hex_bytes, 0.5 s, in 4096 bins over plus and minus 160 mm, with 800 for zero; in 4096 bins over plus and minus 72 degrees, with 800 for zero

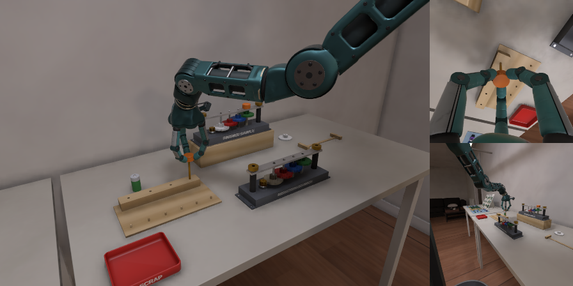R -84 350 722, 0 100 0, 40 0 -92, 22, tips 0 -18 151, 15 9 151, -19 11 151. Base. Camera 1257, -1 40 92, 100 3 0

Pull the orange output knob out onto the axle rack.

800800800800800800BA480072C83992888D85E6E288F876800800800
